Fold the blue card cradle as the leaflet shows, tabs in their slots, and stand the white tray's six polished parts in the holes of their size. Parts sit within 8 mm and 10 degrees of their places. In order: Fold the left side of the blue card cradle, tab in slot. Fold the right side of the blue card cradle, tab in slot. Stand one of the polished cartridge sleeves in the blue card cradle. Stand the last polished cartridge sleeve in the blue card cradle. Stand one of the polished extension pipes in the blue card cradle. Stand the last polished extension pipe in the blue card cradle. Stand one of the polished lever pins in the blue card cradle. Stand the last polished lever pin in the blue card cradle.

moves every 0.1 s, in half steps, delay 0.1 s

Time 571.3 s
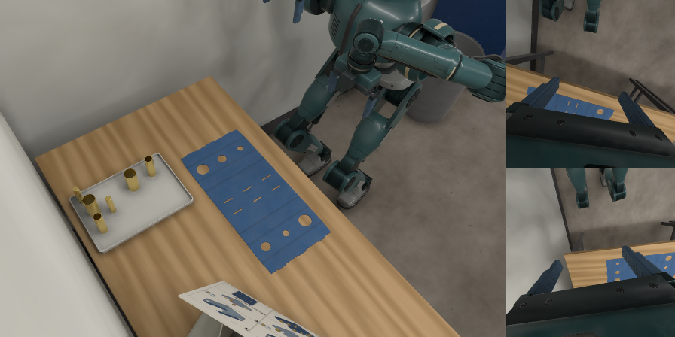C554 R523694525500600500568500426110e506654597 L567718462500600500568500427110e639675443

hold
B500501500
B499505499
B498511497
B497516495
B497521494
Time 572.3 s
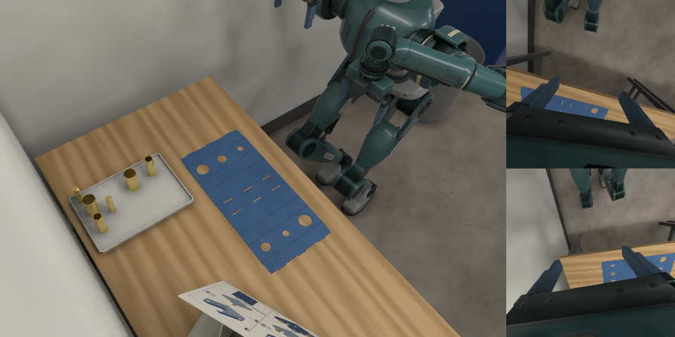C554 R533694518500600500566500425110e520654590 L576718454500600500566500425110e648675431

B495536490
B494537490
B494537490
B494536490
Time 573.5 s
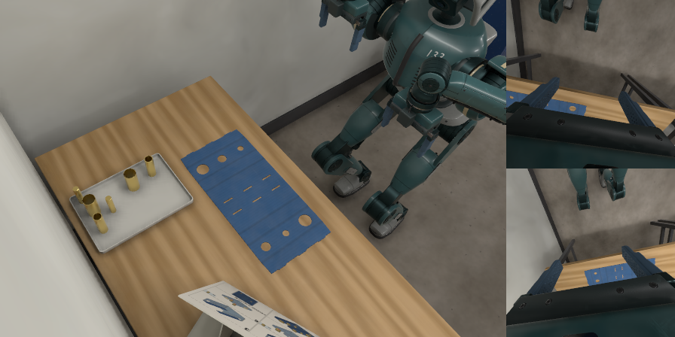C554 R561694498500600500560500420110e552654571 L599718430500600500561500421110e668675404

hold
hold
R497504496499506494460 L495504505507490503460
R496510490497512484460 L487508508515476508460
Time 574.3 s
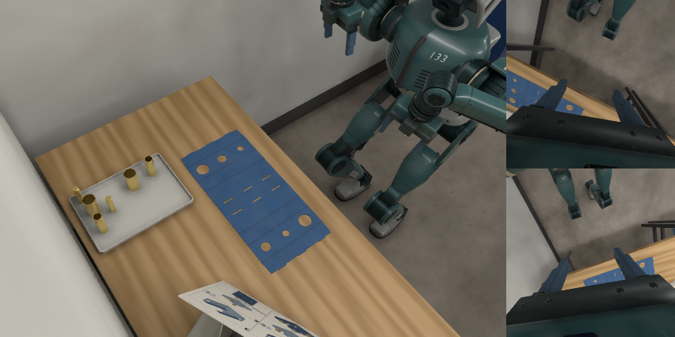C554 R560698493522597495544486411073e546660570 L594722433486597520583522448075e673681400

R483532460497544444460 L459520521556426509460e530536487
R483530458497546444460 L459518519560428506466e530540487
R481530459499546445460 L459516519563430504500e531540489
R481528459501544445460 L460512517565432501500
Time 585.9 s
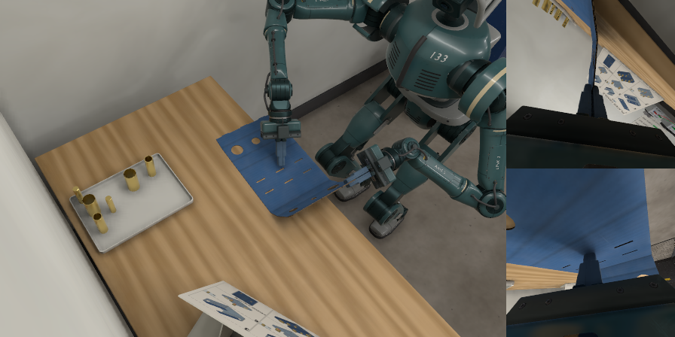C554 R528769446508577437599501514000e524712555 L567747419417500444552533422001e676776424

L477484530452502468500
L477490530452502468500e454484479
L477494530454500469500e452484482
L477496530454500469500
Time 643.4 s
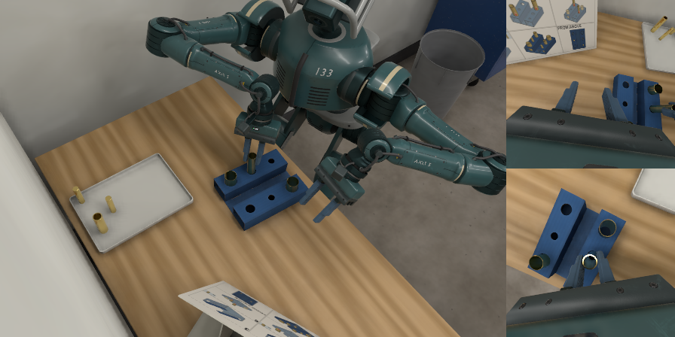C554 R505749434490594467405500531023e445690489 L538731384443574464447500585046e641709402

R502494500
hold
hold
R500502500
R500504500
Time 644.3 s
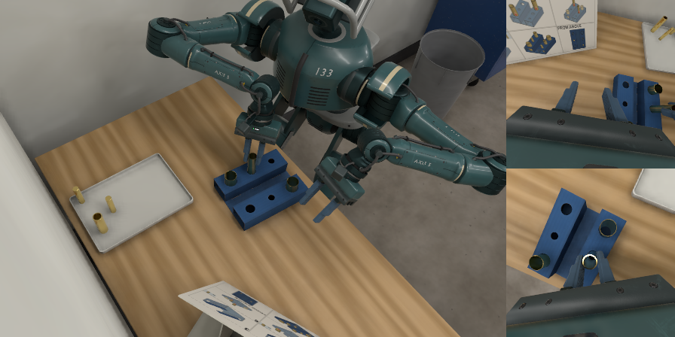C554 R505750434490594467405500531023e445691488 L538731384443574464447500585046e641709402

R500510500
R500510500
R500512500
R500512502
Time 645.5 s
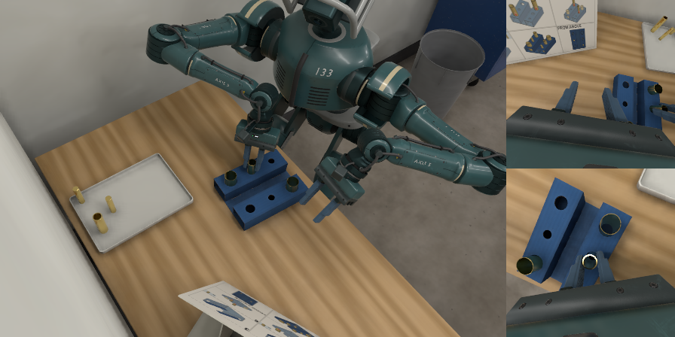C554 R505757434490594467405500531023e445695487 L538731384443574464447500585046e641709402

R500512500
hold
hold
hold
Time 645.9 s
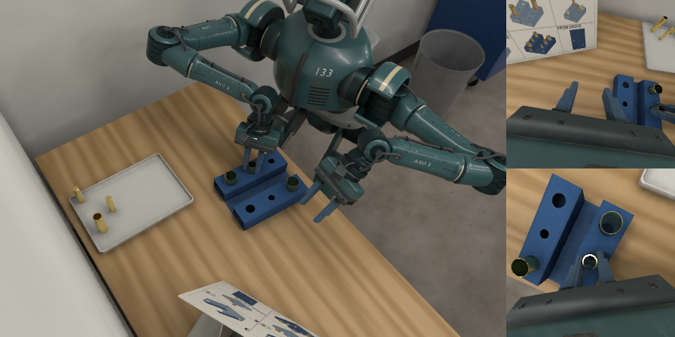C554 R505759434490594467405500531023e445696487 L538731384443574464447500585046e641709402

hold
R502502500
hold
R502502500
hold
hold
R500500500
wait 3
R500500500500500500515
hold
hold
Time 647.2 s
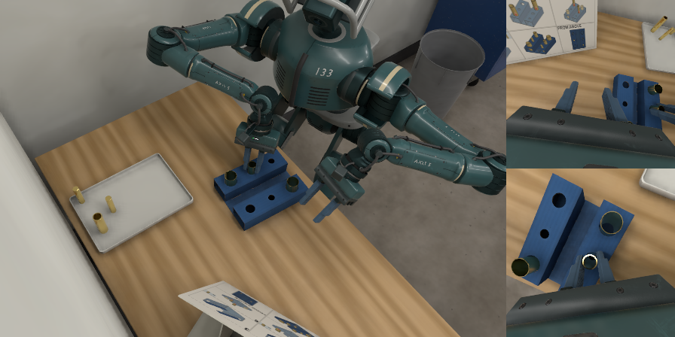C554 R505759434490594467405500531028e445696486 L538731384443574464447500585046e642709402

hold
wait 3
R502498500
R502494500
R502484498
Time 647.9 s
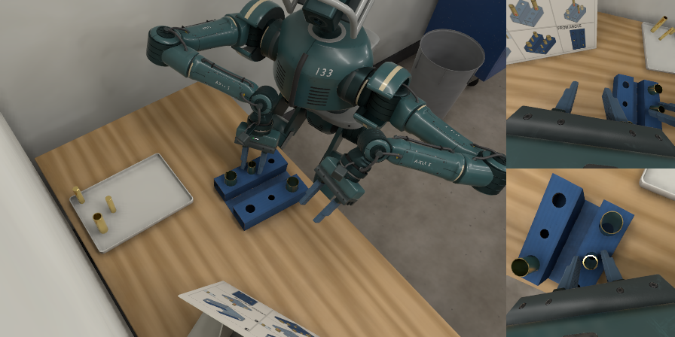C554 R505758434490594467405500531038e445695486 L538731384443574464447500585046e641709402

R498470498498502500500
R489450496496504503500
R474436488494504503500
R445454475492506503500
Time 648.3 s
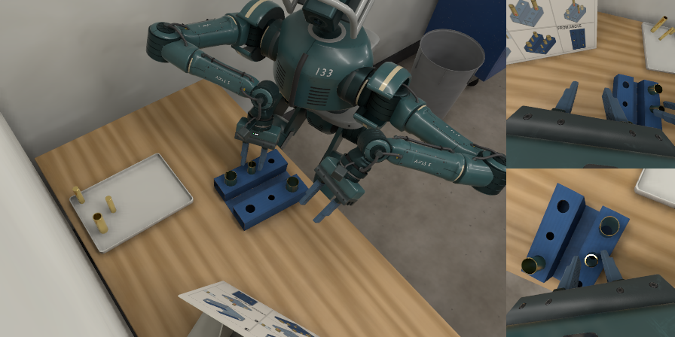C554 R504750433488593466405500532038e444691489 L538731384443574464447500585046e641709402

R419484463492510503500
R404502457493510505500
R403504455491508506500
R403504455491508506500e479510532
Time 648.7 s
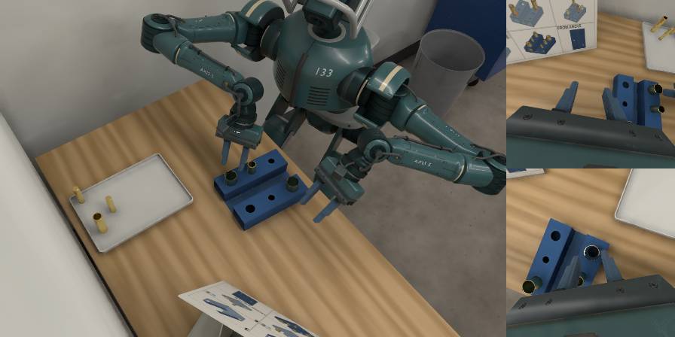C554 R487747425483591461408499538038e438693497 L538731384443574464447500585046e642709402

R403502455491510506500
R404500457491510506500
R406502457489508506500
R404504457489508506500
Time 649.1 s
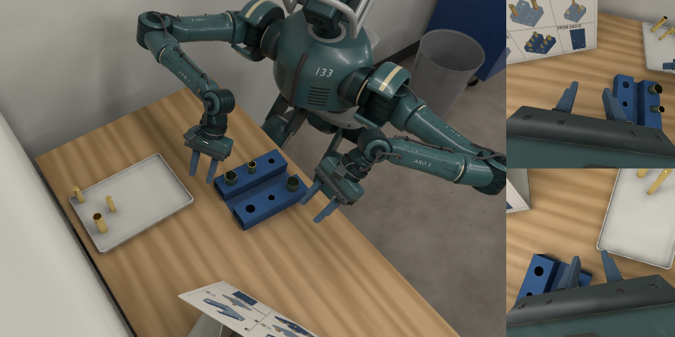C554 R466747415477587457410499545038e435696502 L538731384443574464447500585046e642709402

R404504457491510506500
R406502457491510506500
R405502455491508506500e499510496
R406502457491508506500e501508494
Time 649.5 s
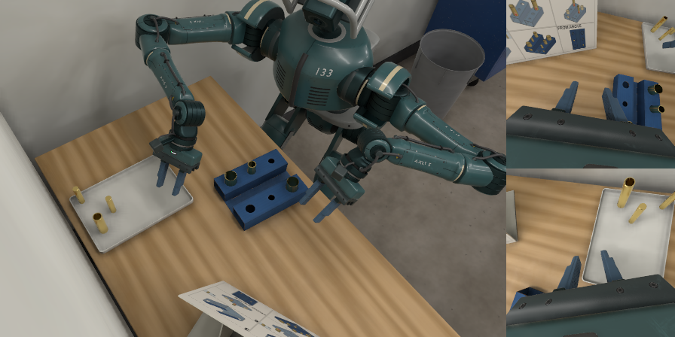C554 R446748406471583453414499550038e434700502 L538731384443574464447500585046e641709402

R406502457491510506500
R405502455489510506500
R405500455489508506500
R410502458491508506500
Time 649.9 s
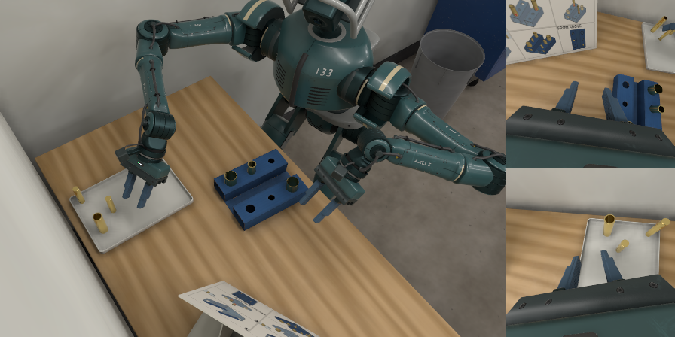C554 R425749396465579450417499556038e435703498 L538731384443574464447500585046e642709402

R418500461490508504500
R438500470492506503500
R460498480494504503500
R482500489
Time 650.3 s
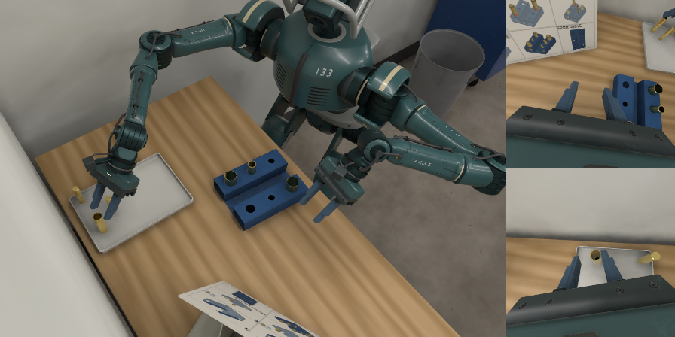C554 R409749389460575448420500561038e438707493 L538731384443574464447500585046e642709402

hold
hold
hold
R500510500
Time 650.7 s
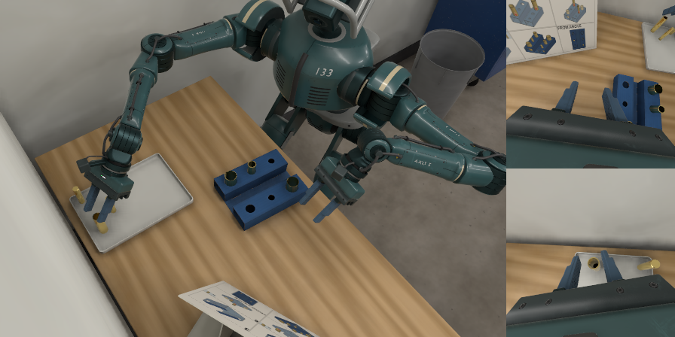C554 R408749388460575447421500561038e438707492 L538731384443574464447500585046e642709402

R500522502
R500532502
R500534502e500506498
R502530500e500508500
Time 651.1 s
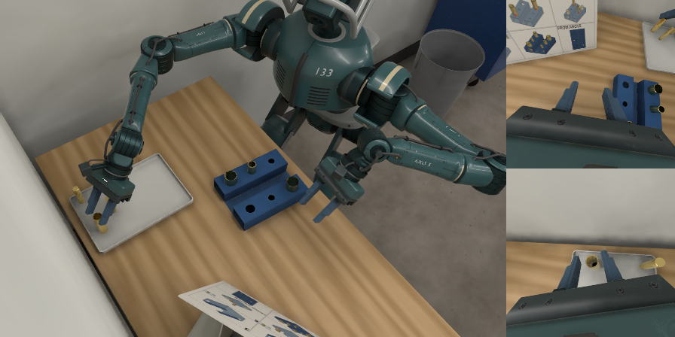C554 R407755389460575447421500561038e438709493 L538731384443574464447500585046e641709402

R502522500e500508498
R500514500
R500506500
hold
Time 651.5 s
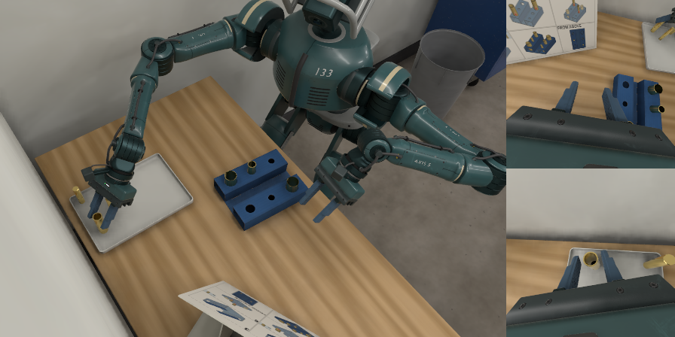C554 R408758388460574447421500561038e438710492 L538731384443574464447500585046e641709402

hold
R500500500500500500479
hold
hold
hold
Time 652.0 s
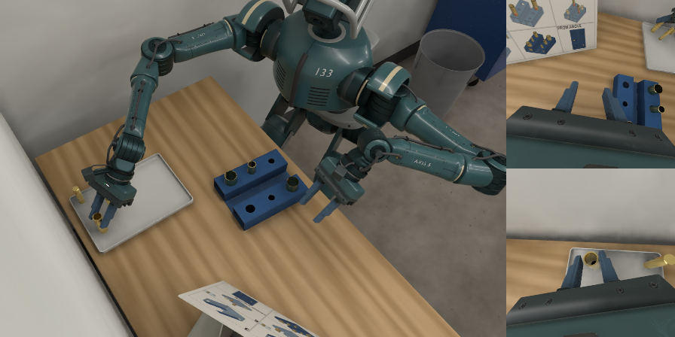C554 R408758388460574447421500561024e438710492 L538731384443574464447500585046e641709402

hold
hold
R500500500500500500492
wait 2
R500498500
R500492500
R500480500
R504468501500498500500
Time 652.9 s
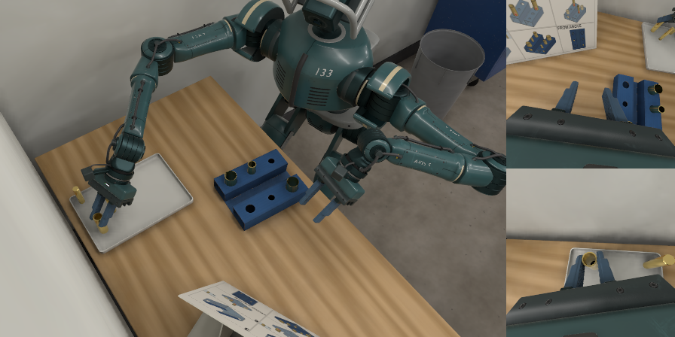C554 R408757388460575447421500561023e438709493 L538731384443574464447500585046e641709402

R525454504500494500500
R550446506500492500500
R575460510500492500500
R595482512500490500500
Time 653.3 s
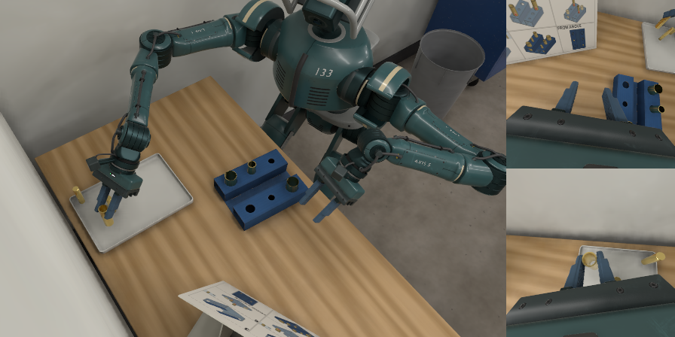C554 R418747390462574445418500557023e436704496 L538731384443574464447500585046e641709402

R604496513500490500500
R604498513500490500500
R606498513500490500500e504480499
R606496515502490500500
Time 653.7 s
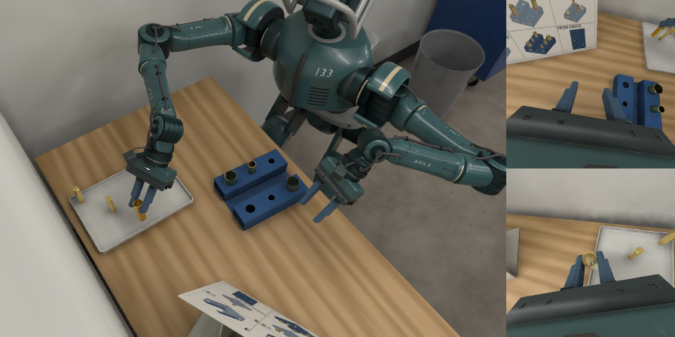C554 R440746393466574442414500550023e436701497 L538731384443574464447500585046e641709402

R606498515502490500500
R604498513500490500500
R604498513500490500500
R606496513500490500500
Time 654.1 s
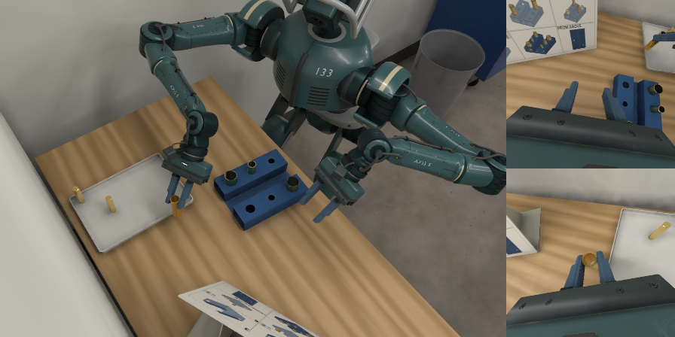C554 R462745396470574440410500544023e439698494 L538731384443574464447500585046e641709402

R606496513502490500500
R604496513500490500500
R604496515500490498500
R604496515500490500500
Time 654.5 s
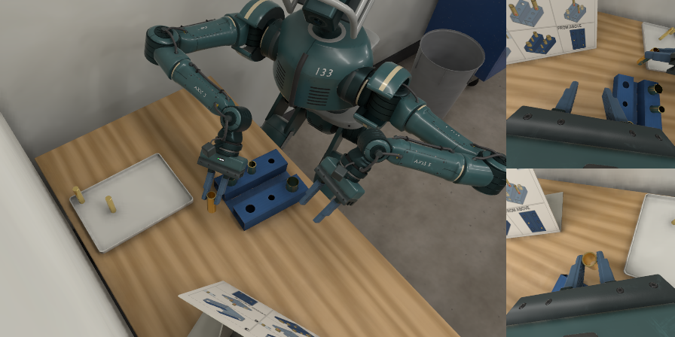C554 R485744400475574438407500537023e444696486 L538731384443574464447500585046e641709402

R599498512500490500500e542484459
R591502511500490500500
R560512508
R533520505500496500500
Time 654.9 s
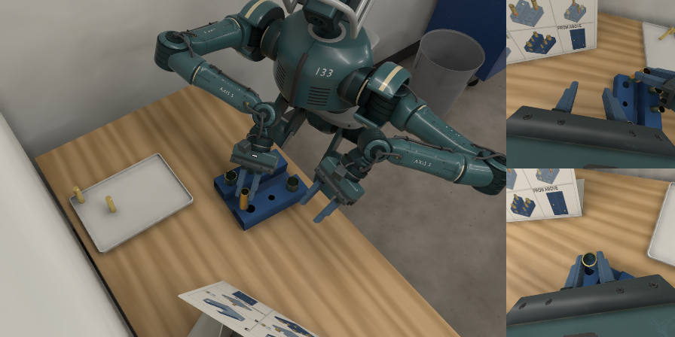C554 R503745402479574436405500532023e452694479 L538731384443574464447500585046e641709402

R512518502
hold
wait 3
R500502500
hold
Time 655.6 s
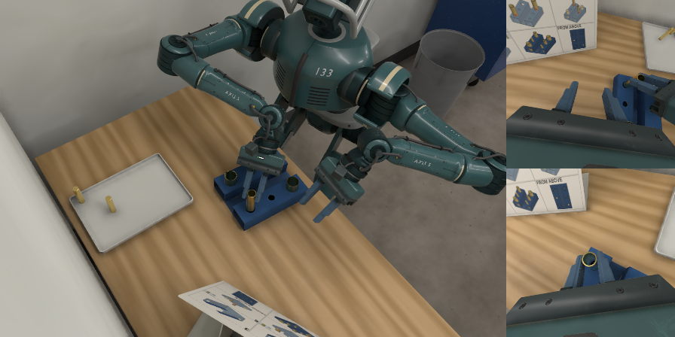C554 R505747403479574436405500531023e453695478 L538731384443574464447500585046e641709402

R502504500
R502504500
R500504500
R500506500
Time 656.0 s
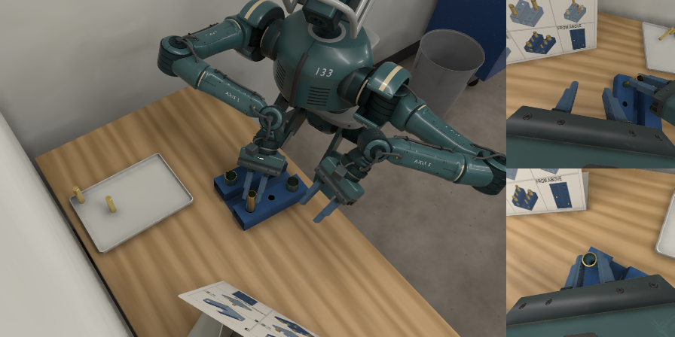C554 R505748403479574436405500531023e453696477 L538731384443574464447500585046e642709402

R500510500
R500514500
R500500500
hold
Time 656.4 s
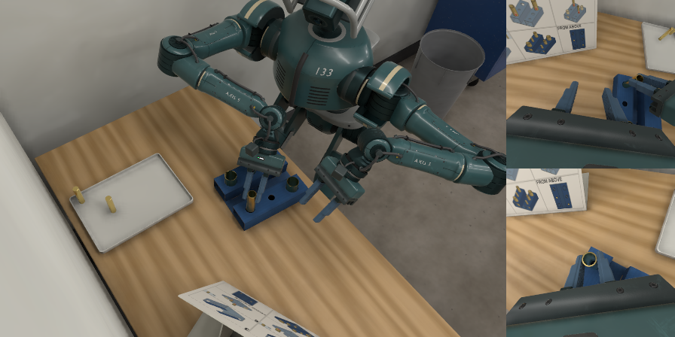C554 R505748403479574436405500531023e453696477 L538731385443574464447500585046e642709402

hold
hold
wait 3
R498498498
R498496498
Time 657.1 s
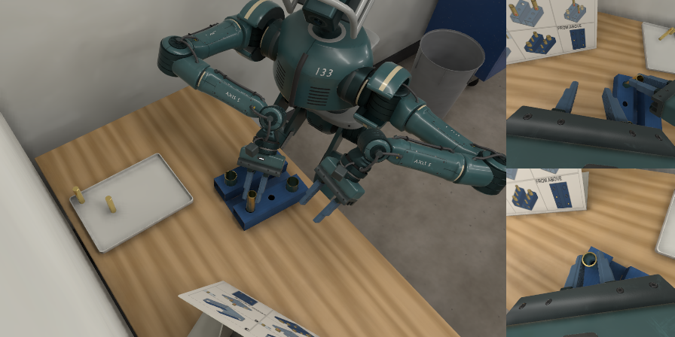C554 R505748403479574436405500531023e453696477 L538731384443574464447500585046e642709402

hold
hold
R500502500
R500504500
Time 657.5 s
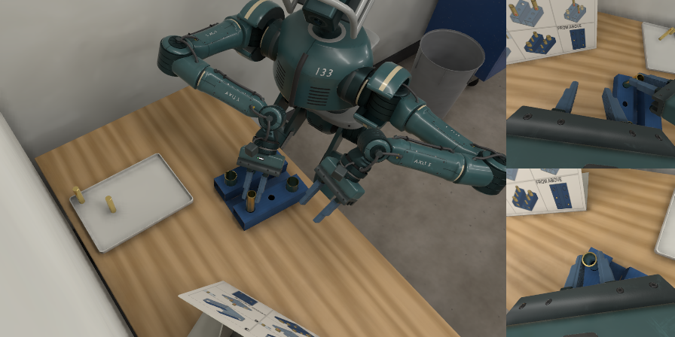C554 R505748402479574436405500531023e453696478 L538731384443574464447500585046e641709402

R500506500
R500506500
R500510500
R500516500
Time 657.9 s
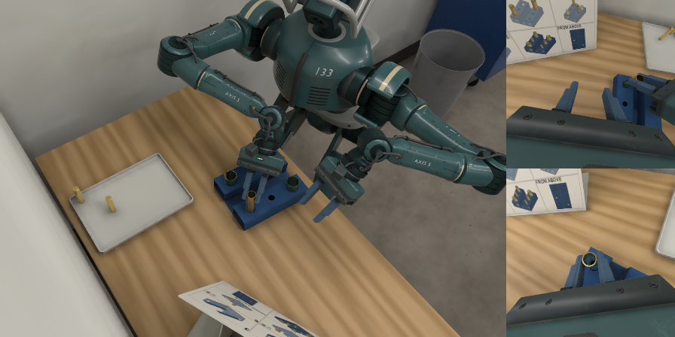C554 R505748402479574436405500531023e453696477 L538731385443574464447500585046e641709402

R500500500
hold
hold
hold
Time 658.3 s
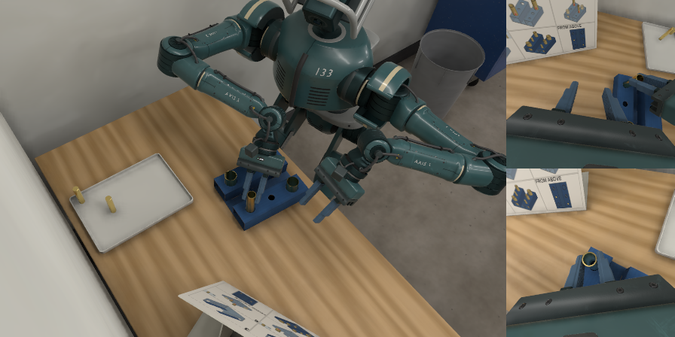C554 R505748402479574436405500531023e453696477 L538731384443574464447500585046e642709402

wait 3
R500496500
R500494500
hold
hold
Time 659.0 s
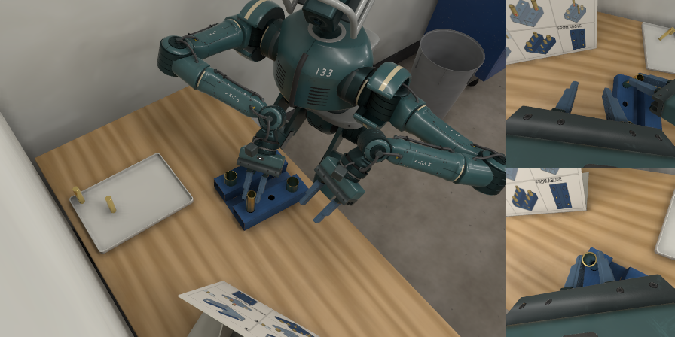C554 R505748402479574436405500531023e453696478 L538731384443574464447500585046e641709402

R500502502
R502504502
R500506500
R500506500
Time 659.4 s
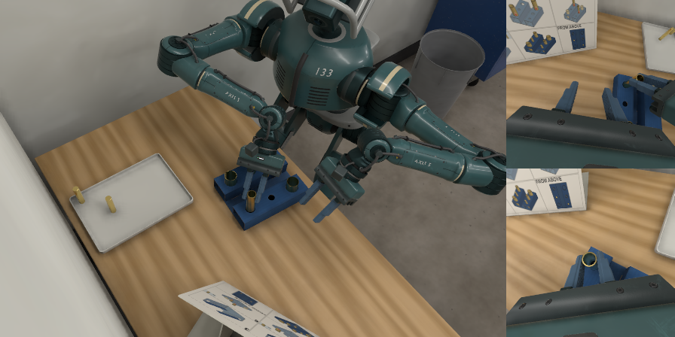C554 R505748403479574436405500531023e453696477 L538731384443574464447500585046e641709402

R500508500
R500510500
R500510500
R500510500
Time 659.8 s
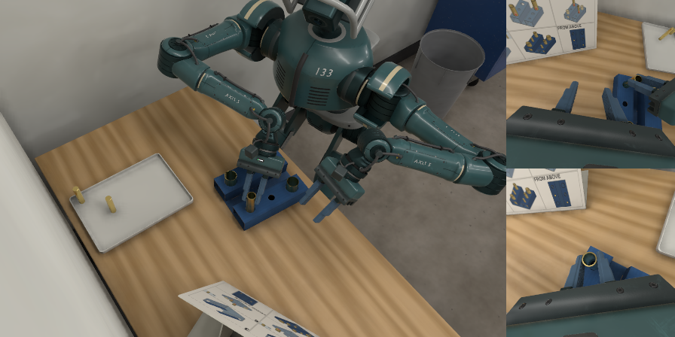C554 R505750402479574436405500531023e453697477 L538731384443574464447500585046e641709402

R502510500
R502512500
R500512500
R500510500
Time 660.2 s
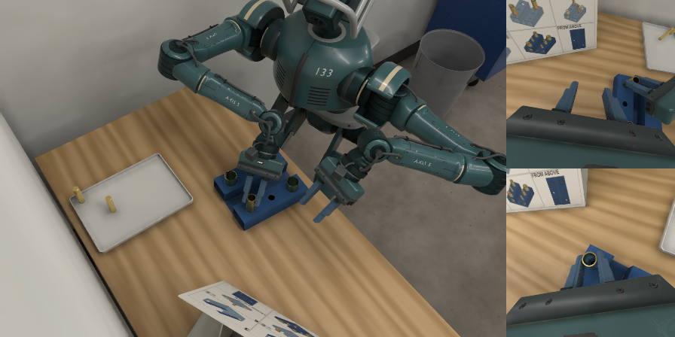C554 R505753402479574436405500531023e453699477 L538731384443574464447500585046e641709402

R500510500
R500512500
R500512500
R500510500
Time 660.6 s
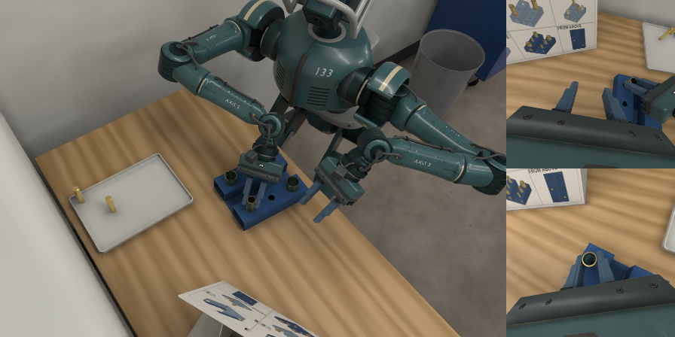C554 R505755402479574436405500531023e453700476 L538731384443574464447500585046e641709402

R500510500
R500510500
R500510500
R500510500
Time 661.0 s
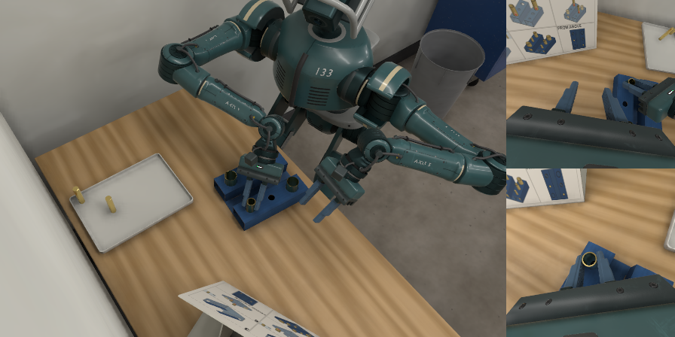C554 R505757402479574436405500531023e453701476 L538731384443574464447500585046e641709402

hold
hold
R500500500500500500513
hold
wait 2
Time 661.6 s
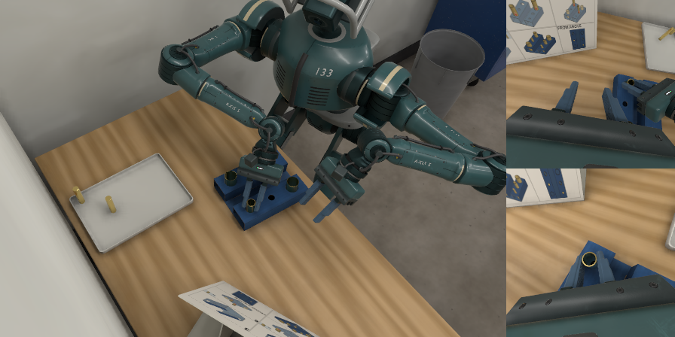C554 R505758402479574436405500531024e453702476 L538731384443574464447500585046e642709402

hold
hold
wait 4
R500496500
R500484500
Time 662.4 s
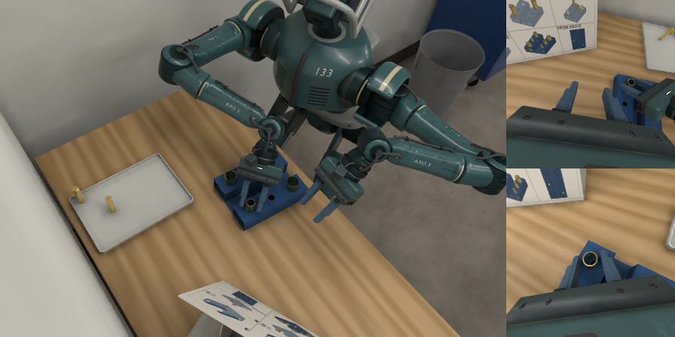C554 R505758402479574436405500531036e453701476 L538731384443574464447500585046e642709402

R498472500500502500500
R488456502500504500500
R472438503500506500500
R444448505500506500500
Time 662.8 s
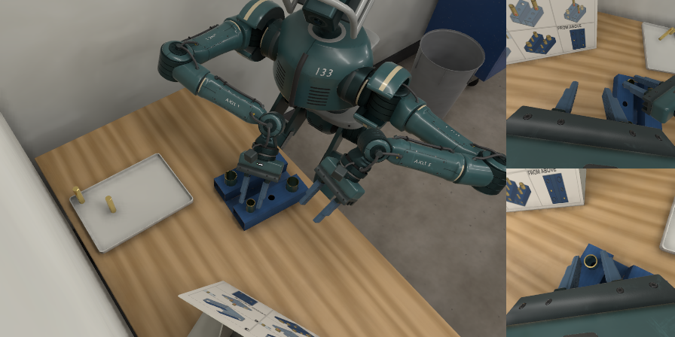C554 R503751403478574437405500533036e452697478 L538731384443574464447500585046e642709402

R412476507500508500500
R392498508502510498500
R388506509502510500500
R388506511500508500500
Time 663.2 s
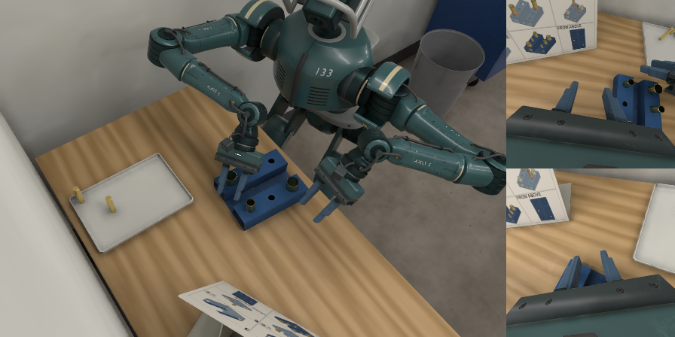C554 R484746404475575439408500538036e441697490 L538731384443574464447500585046e642709402

R388504509500508500500
R388504509500510500500
R390504508500510500500e474506551
R388504511500510500500e478502550
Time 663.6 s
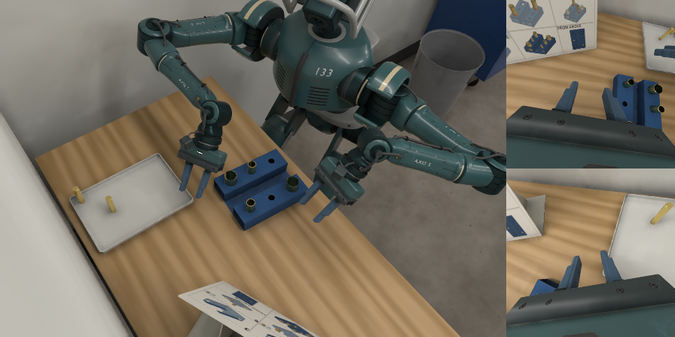C554 R460747405470575440410500544036e434699502 L538731384443574464447500585046e642709402

R388502511500508500500
R390502508500508500500
R390504508500510502500
R390504510500510500500
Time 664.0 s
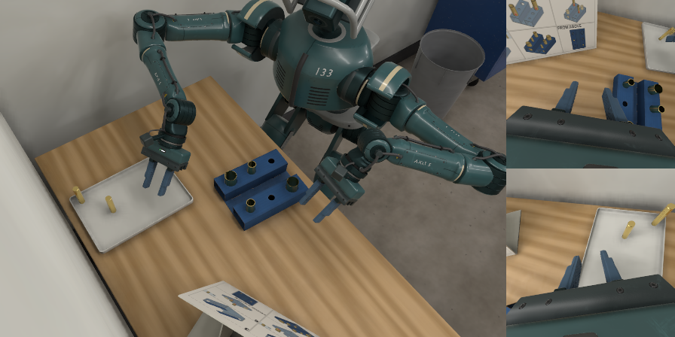C554 R436747407467575442413500550036e430701511 L538731384443574464447500585046e642709402

R390504510498508500500
R388502509498510500500
R388504509500510500500
R392504510500508502500
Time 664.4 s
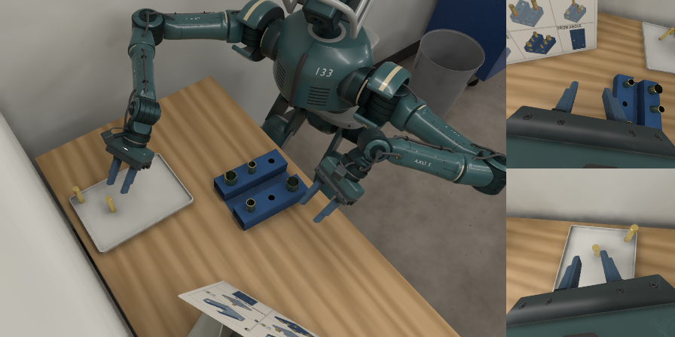C554 R412748409463575445417500556036e429704515 L538731384443574464447500585046e642709402

R396502509500508502500
R414500506500508500500e503504491
R438500504500506500500e502502489
R464500504e501502496
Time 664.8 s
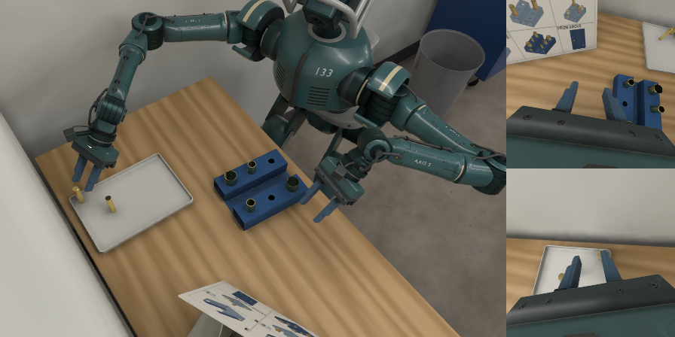C554 R391749410460575447420500561036e429706513 L538731384443574464447500585046e642708402

Re502498498
hold
hold
R500500500500500500494
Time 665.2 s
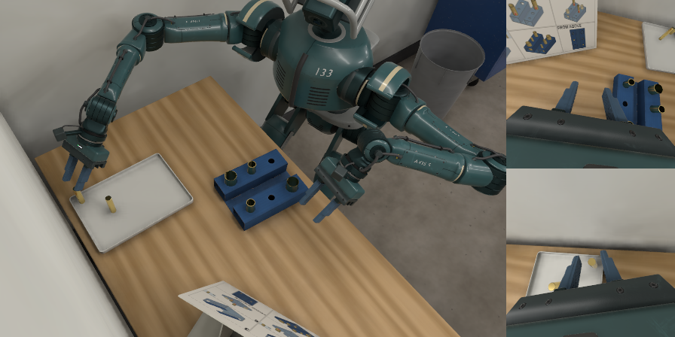C554 R389749410459575447421500561036e429706513 L538731384443574464447500585046e641709402

R500510498
R499522496
R499528496
R500530498
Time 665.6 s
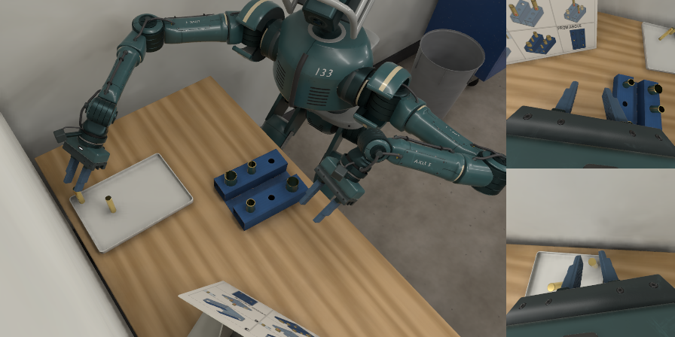C554 R388752410459575447421500561030e429707512 L538731384443574464447500585046e641709402

R502528500
R502524500
R500512500
hold
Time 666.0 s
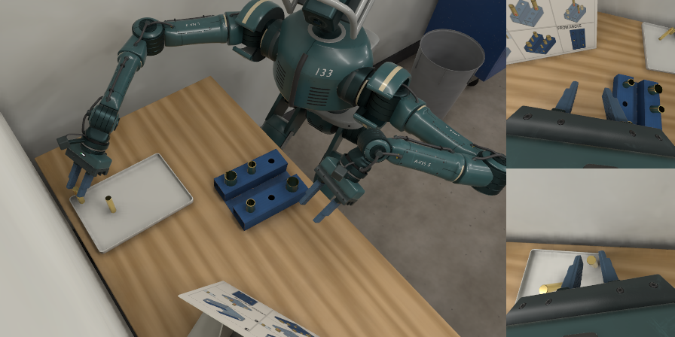C554 R389758410459575447421500561030e429709512 L538731384443574464447500585046e641709402

hold
R500500500500500500479
hold
hold
